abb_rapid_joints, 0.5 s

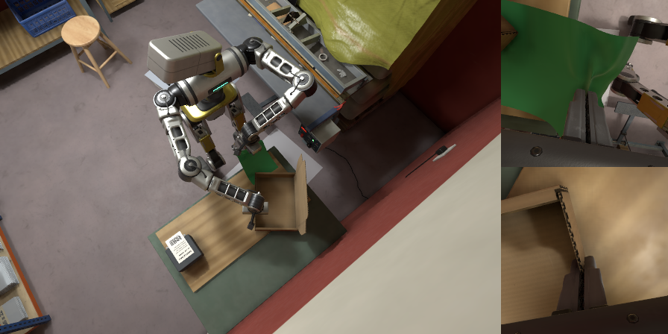R joints 87 19 -104 52 -83 76 -110, 583 -164 886, 0 0 -100, -60 -80 0, 3. L joints 103 11 -113 110 -84 67 6, 332 -8 922, -1 0 -100, -100 0 1, 2. Torso joints 429. Base. Camera 767 -324 2233, -26 19 -95, 59 80 0
T_ROB_R: MoveAbsJ [86.8,18.8,-104.5,52.4,-82.9,75.8,-109.9], vmax, fine, tool0;
T_ROB_R: g_MoveTo 2.6;
T_ROB_L: MoveAbsJ [102.7,10.6,-112.5,109.9,-84.1,67.0,5.7], vmax, fine, tool0;
T_ROB_L: g_MoveTo 1.6;
Set_torso [429.3];
Set_base [0.0,0.0,0.0];

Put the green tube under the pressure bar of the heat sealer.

T_ROB_R: MoveAbsJ [86.8,18.8,-104.5,52.4,-82.9,75.9,-109.9], vmax, fine, tool0;
T_ROB_R: g_MoveTo 3.3;
T_ROB_L: MoveAbsJ [104.2,11.4,-111.3,111.9,-82.8,68.0,6.6], vmax, fine, tool0;
T_ROB_L: g_MoveTo 1.4;
Set_base [-0.2,0.0,0.0];
